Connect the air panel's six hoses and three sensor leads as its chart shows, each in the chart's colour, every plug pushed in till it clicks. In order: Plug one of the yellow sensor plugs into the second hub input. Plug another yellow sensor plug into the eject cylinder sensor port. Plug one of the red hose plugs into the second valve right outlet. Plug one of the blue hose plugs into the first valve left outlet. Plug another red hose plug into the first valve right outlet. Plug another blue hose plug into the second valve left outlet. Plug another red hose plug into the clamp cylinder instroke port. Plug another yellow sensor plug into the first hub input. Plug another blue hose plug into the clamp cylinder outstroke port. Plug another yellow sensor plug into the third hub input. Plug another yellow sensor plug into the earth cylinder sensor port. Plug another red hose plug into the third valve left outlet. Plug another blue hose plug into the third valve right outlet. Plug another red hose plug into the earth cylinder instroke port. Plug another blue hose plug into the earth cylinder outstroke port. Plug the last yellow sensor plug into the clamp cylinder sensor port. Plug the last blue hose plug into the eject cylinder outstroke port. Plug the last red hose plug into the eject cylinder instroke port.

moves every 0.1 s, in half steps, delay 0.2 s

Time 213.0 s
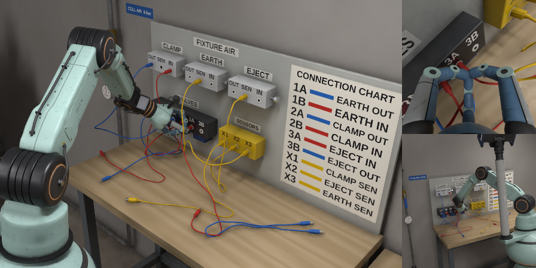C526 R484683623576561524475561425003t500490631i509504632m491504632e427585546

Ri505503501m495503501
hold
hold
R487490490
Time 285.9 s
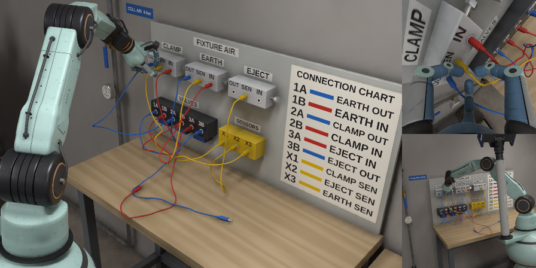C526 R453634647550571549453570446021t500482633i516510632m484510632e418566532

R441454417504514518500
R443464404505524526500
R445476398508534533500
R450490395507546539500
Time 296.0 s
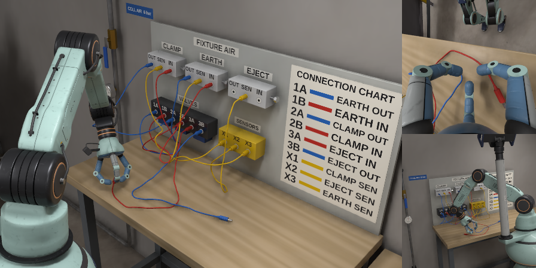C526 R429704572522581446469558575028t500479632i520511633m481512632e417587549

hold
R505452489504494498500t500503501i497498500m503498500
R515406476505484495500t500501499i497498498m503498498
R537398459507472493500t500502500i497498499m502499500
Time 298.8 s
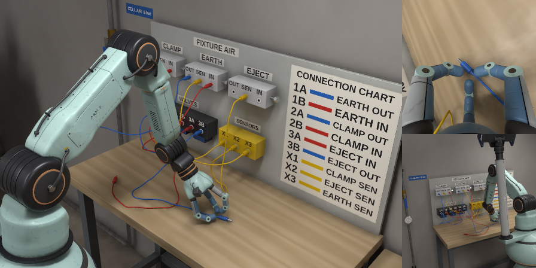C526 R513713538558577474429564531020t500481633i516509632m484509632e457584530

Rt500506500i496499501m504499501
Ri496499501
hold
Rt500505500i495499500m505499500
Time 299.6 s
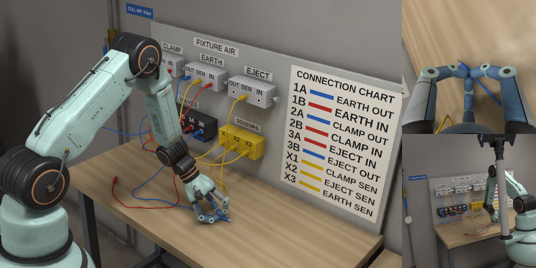C526 R513714538558577475429564531007t500488633i510505633m490505633e458584530

Rt500504498i495499497m504499497
Rt500505498
Ri495499497m505499497
R502504500t500505498i494498496m506499496
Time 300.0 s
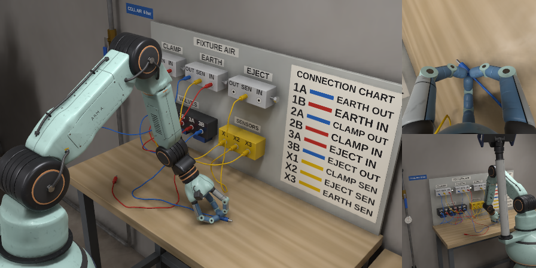C526 R513714538558577475429564531006t500488632i510504633m490504633e458584530

Rm507498495
R500502500i492497495
R500500500t500504499i491497494m508497494
R500494500i491496493m509496493
R500486500t500504498i490495492m510495492
R500468500t500501500i492497494m508497494
R500456500
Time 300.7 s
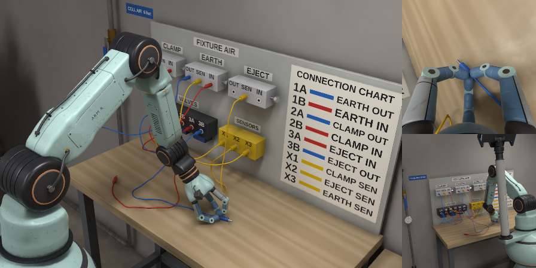C526 R513713538558577475429564531004t500491631i510504633m491505633e457583529

R498468500t500502499i493498496m506498496
hold
hold
hold
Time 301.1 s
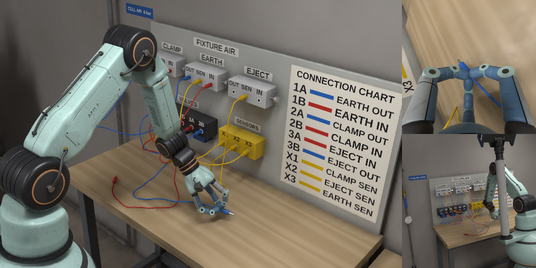C526 R513706538558577475429564531002t500492631i509504632m491504632e455578527

R492452499498494498500t500502499
R483402496496488497500
R471380498491478495500t500503499m507497495
R466380504485470494500i492497495m508497495
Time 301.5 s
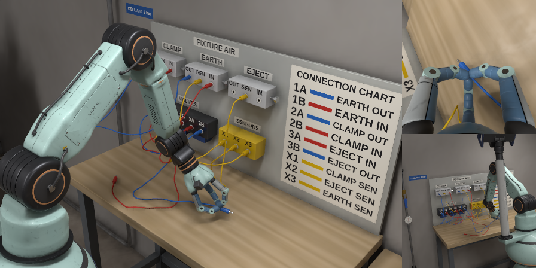C526 R511696538560576476429565527002t500492630i509504632m491504632e450570522

R463378513481462490500t500504498i491496494m509496494
R460380517478456489500t500504498i490496493
R459384525476448487500m510496493
R460390535474442485500t500504498
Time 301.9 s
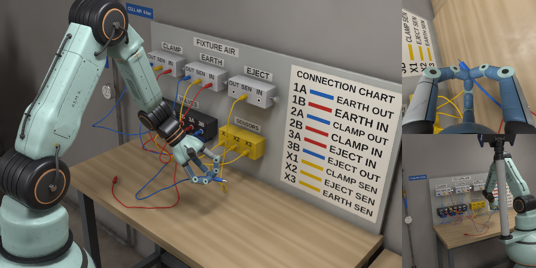C526 R504669541571569485430571498001t500493630i509504633m491504633e435554508

R468394548472436483500
R480402563469432482500
R494418577472434483500
R510434592474438485500
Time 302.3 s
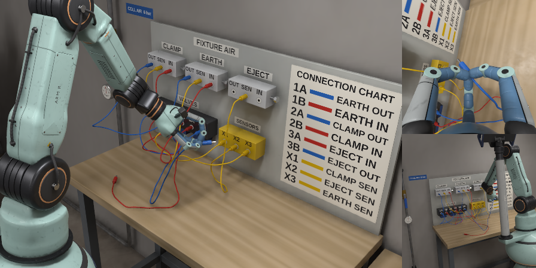C526 R497646551580559508450573454001t500493630i509504633m491504633e423545493

R529456597478450487500
R542476595485464490500
R551490584491478495500
R556496572498488496500
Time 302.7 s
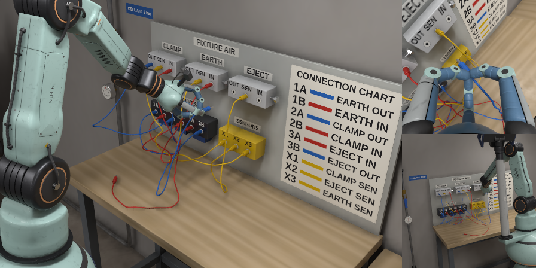C526 R502636572579555528479566428001t500493630i509504633m491504633e424545494

R554500562
R549500554
R531502534
R512502513i490495493
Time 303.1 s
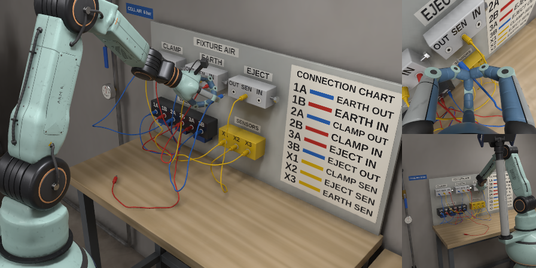C526 R512635584578554531484565426001t500494630i509504632m491504633e430550504

Ri491496494m509496494
Rt500502499i493497495m507497495
hold
hold
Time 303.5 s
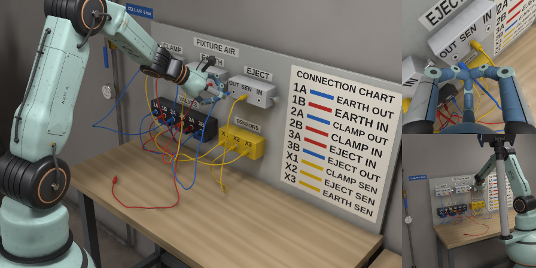C526 R514635587578554531484566426001t500493630i509504633m491504633e431551505

R506496501495502505500
R509494505491504507500
R505496505495502507500
R501500504
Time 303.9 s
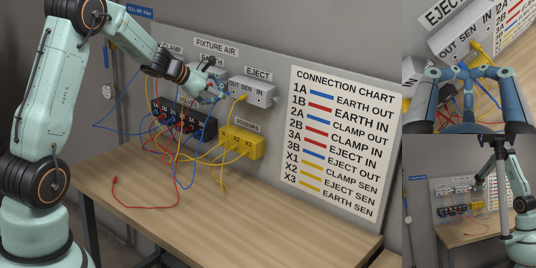C526 R515634588577556529482564425001t500493631i509504633m491504633e431552506

R500500500500500500500
R500500500
hold
R500500502
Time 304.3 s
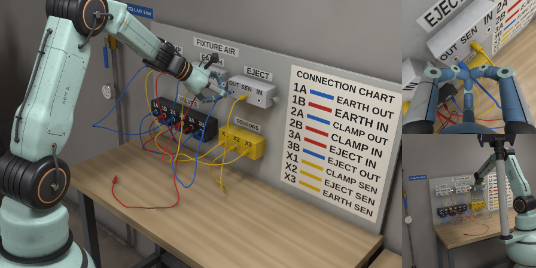C526 R515634588576558528480562424001t500493631i509504633m491504633e432552506

R502502504
R503506506
R505508505
R505504505
R505498505
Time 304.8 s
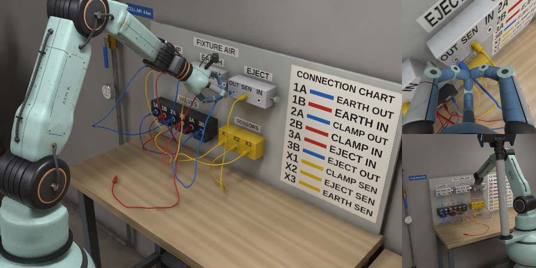C526 R516635589576558528480562424001t500493631i509504633m491504633e432553507

hold
hold
hold
R502500504
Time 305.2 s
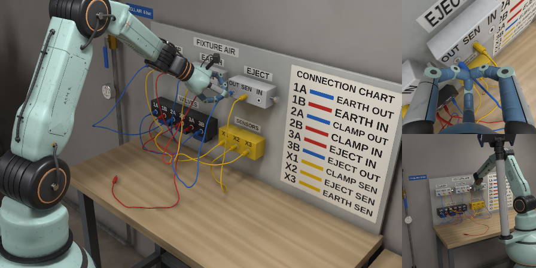C526 R517635590576558528480562424001t500493631i509504633m491504633e433553508

R507500507
R509500511
R512500513i492496494m508496494
R514500512t500503498i491495493m509495493
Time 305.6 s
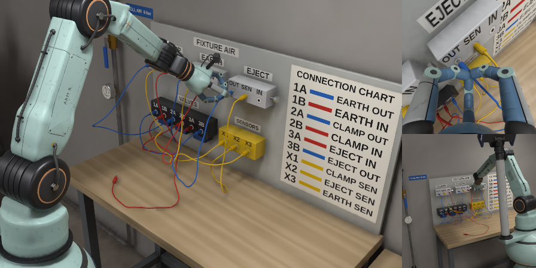C526 R517635591576558528480562424001t500494630i509504633m491504633e433553509

R514500514t500504498i490494493m510494493
R514500516
R516502516
R514502514
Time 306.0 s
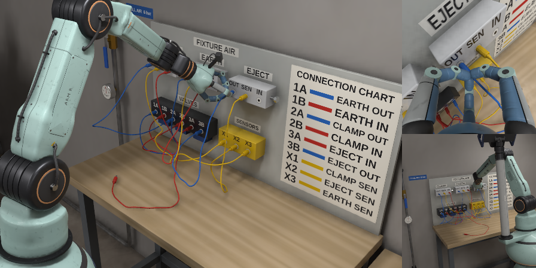C526 R519635593576558528480562424001t500495630i509505633m491506633e434555510

R516502514
R516502514
R514502512
R507502505
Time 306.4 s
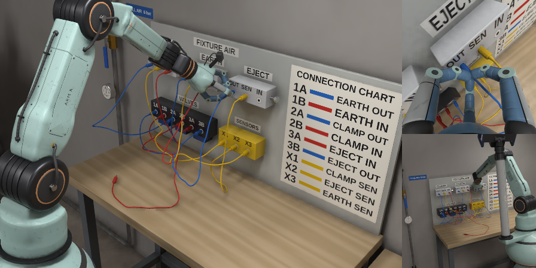C526 R519635593576558528480562424001t500496629i509507633m491507632e435555511

R500502498
R495502493
R493502491
Rt500503498i491495493m509495493
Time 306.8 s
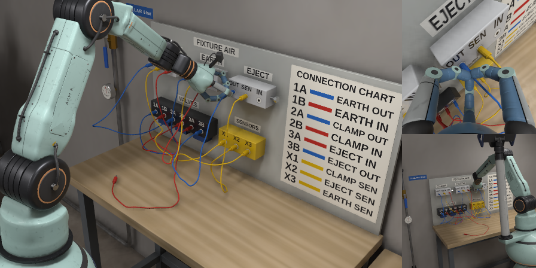C526 R519635592576558528480562424001t500494631i509504633m491504633e434554510

R495500495i490495492m510495492
Rt500505497i489495492m511495492
hold
hold
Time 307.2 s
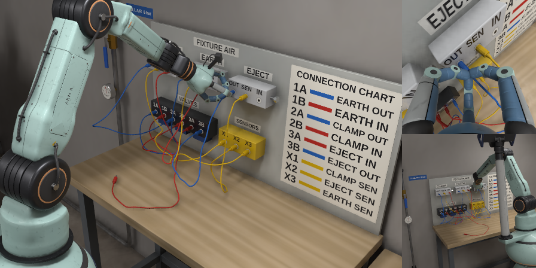C526 R518635591576558528480562424000t500493631i508503633m492503633e433554509

Rt500501498i494498494m506498494
Rt500494501i501503498m498502498
Rt500489502i507506499m493505499
Ri508506500m492506500
Rt500493501
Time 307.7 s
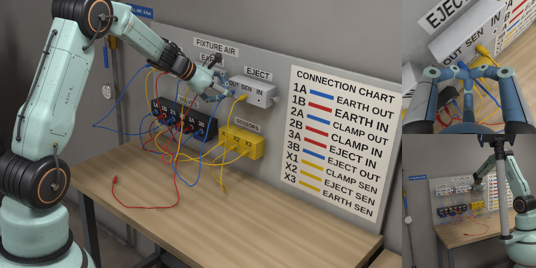C526 R518635591576558528480562424005t500489631i509505631m490505631e433554509

hold
hold
R496496499
R472482485502502502500
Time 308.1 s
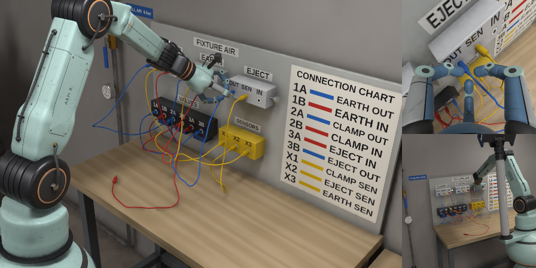C526 R518635591576558528480562424021t500482632i516509632m484509632e433554509

R446472473507506507500
R429476469519520520500
R426492471533534534500
R431506479540546545500
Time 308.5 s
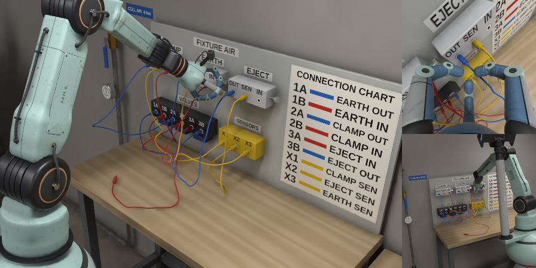C526 R508631587574561527471566431021t500482632i516509632m484509632e428549502

R437514482545552551500
R441518483545558553500
R446522485543560555500
R450524488539562555500
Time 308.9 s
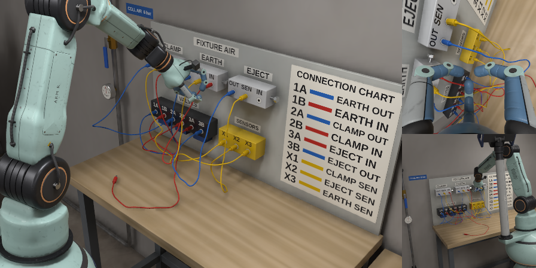C526 R493633582560576525429565472021t500482632i516509632m484509632e424546496

R454526490537564556500
R459526491533566556500
R459526491531568556500
R459528493527568555500
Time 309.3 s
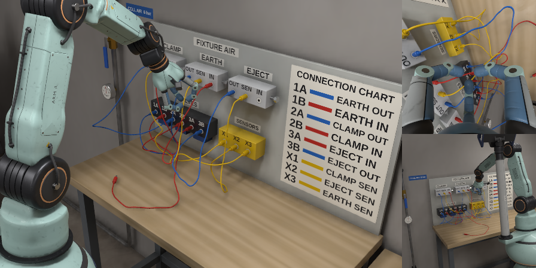C526 R483639580538589525409532526021t500482632i516509632m484509632e424545494

R463530493525568555500
R463532493523570555500
R463530493519570556500
R465530492515570557500
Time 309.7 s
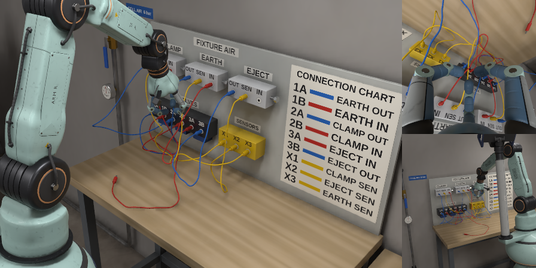C526 R473646578515594530431488571021t500482632i516509632m484509632e425545494

R467532492513570557500
R467532492511572557500
R465532494509572557500
R465532494507570556500
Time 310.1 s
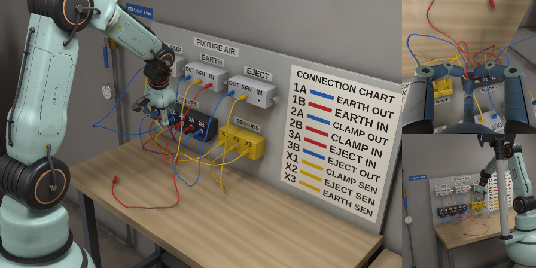C526 R465652577493592538487462591021t500482632i516509632m484509632e427546494

R467534494503570556500
R467534494501570556500
R467536496499570557500
R465536496497570559500
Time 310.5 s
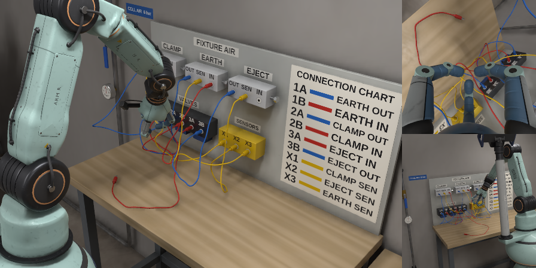C526 R456660576478584550557470576021t500482632i516509632m484509632e430547496

R465534496495568557500
R465536494493570557500
R465538494491570556500
R465540496489568556500
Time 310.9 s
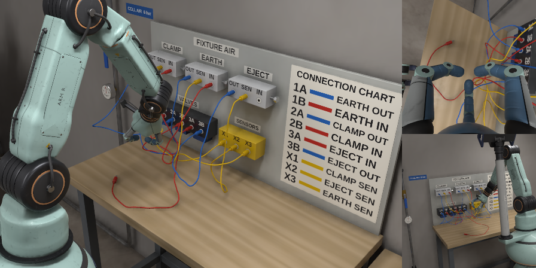C526 R449667575472576559591501541021t500482632i516509632m484509632e433549499

R463542497489568556500
R462546499487568554500
R460548499483570553500
R458554499481570553500
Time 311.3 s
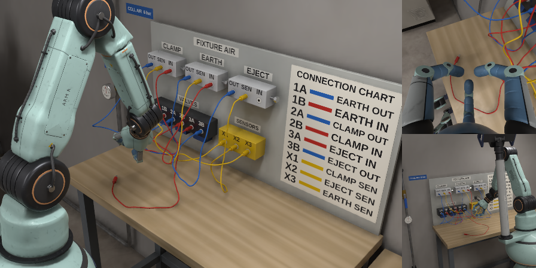C526 R441677575475571566587547483021t500482632i516509632m484509632e436553505

R456558502480570551500
R454566504478572549500
R453572508478570545500
R457582514480556535500
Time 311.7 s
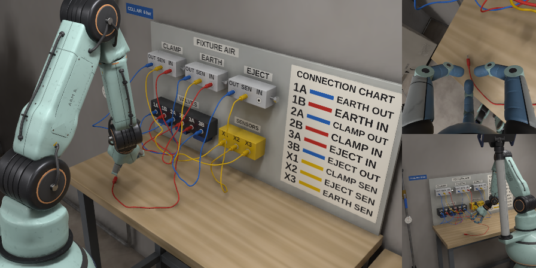C526 R432689575482573567549565442021t500482632i516509632m484509632e436559516

R466586516485542524500
R481558510492524513500
hold
R500500500
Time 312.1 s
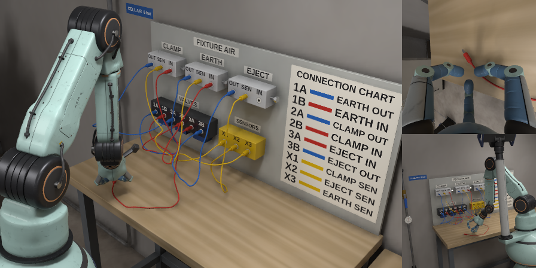C526 R425705578488577563514564424021t500482632i516509632m484509632e434570531

R500498500500500500500
hold
hold
R496514519498502498500
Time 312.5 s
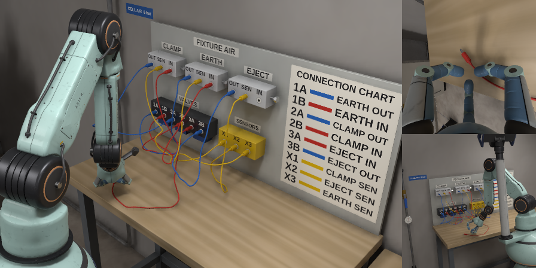C526 R425705578489577563514564424021t500482632i516509632m484509632e434570532

R492528535496506499500
R491534537
R494530529498504500500
R496526517
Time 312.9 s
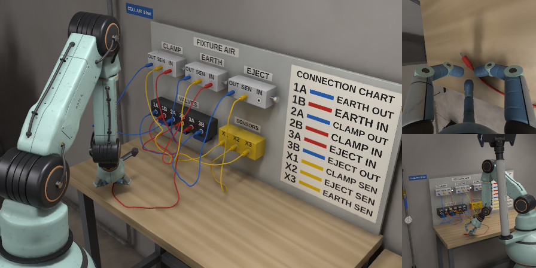C526 R424710584491578561512562423021t500482632i516509632m484509632e432574536

R499522506
R498514502
Rt500505500i496499501m504499501
hold
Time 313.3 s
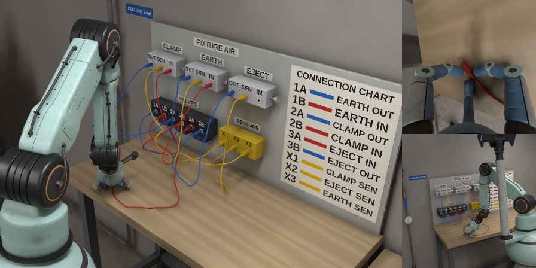C526 R423714586491579561511562422020t500482632i516507632m484507632e432578540

Rt500505500
Rt500504500i495499500m505499500
Rt500504500i495499500m505499500
Rt500499500i497501500m505499500
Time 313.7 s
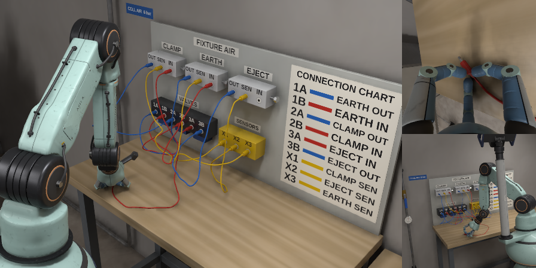C526 R423714586491579561511562422011t500487632i513505633m487506632e432578540

Rt500499500i499502500m505499500
R498504502m505498500
hold
R500502502t500502499i497500498m502499498
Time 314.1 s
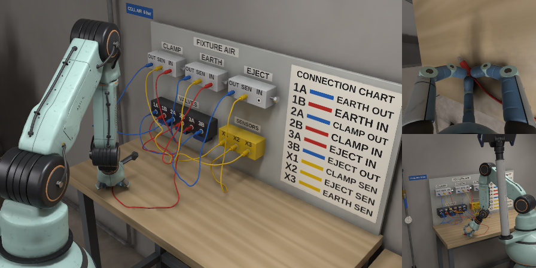C526 R423714586491579561511562422007t500487633i512505633m492504633e432578540

R500500502t500504498i493498497m504498496
R500494502t500505497i492497496m505497495
R500484500i492496495m507497494
R500468498t500504498i492496495m508497494
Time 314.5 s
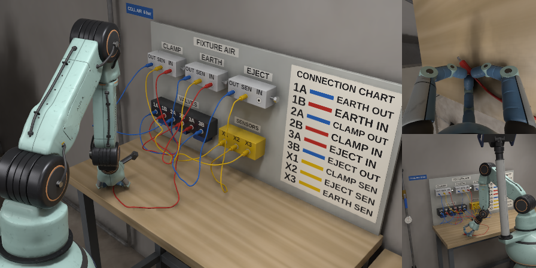C526 R423713586491579561511562422004t500489631i511505632m492503633e432578539

R498456500t500504499i491496495m509497494
R498468500t500504498i491497494
Rm509496493
Rt500504498i490496494m510496493
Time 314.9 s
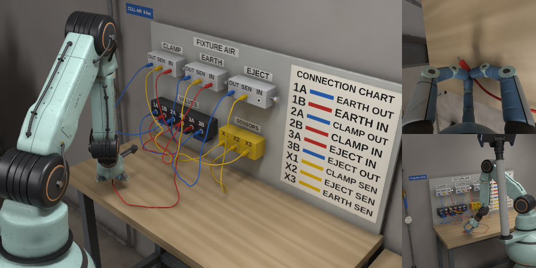C526 R423706586491578561511562422002t500492630i510504632m493503632e430571534

hold
hold
R507454489
R514408480
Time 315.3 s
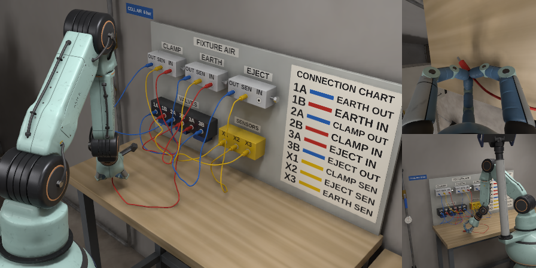C526 R423706586491579561511562422002t500492631i510504632m493503633e430571534

R520386471
R526388466
R532392464500502500500
R540398463500506502500
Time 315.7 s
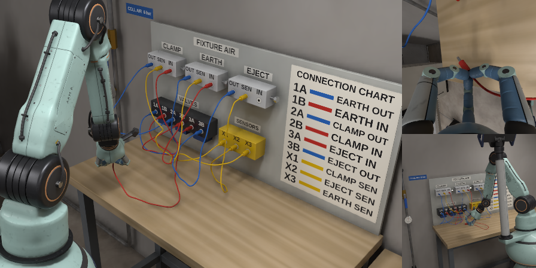C526 R428682580491578562511562422001t500492631i510504633m493503633e427554513

R551408461502512504500
R567418459505516505500
R581428457507522507500
R593434456507528509500
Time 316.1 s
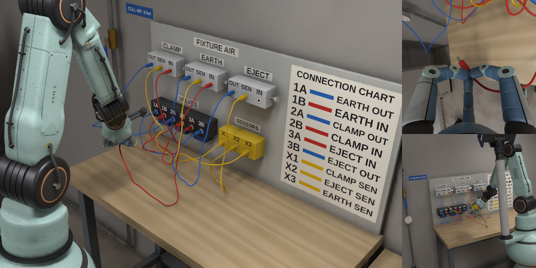C526 R438664572494577564504564423001t500492631i510504633m493503633e421544489

R601442455507530509500
R603448456509532511500
R608454460511534511500
R612458461511536511500
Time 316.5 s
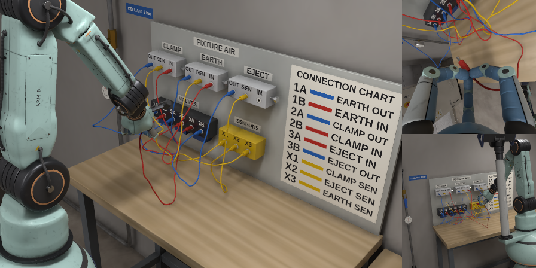C526 R462650561504571570479569431001t500492631i510504633m493503633e416541478

R614462465509536511500
R617466471509534511500
R618470479509534509500
R621472484511534509500
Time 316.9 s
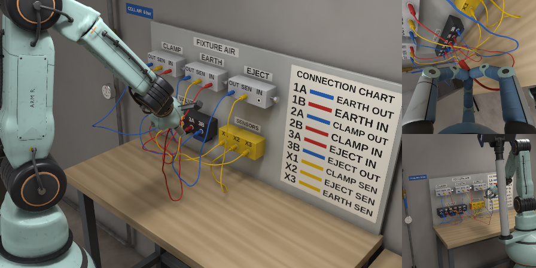C526 R487642554516567572458571444001t500492631i510504633m493503633e418542479

R618474495509530509500
R614476510509528507500
R600482525507522505500
R585488537504514503500
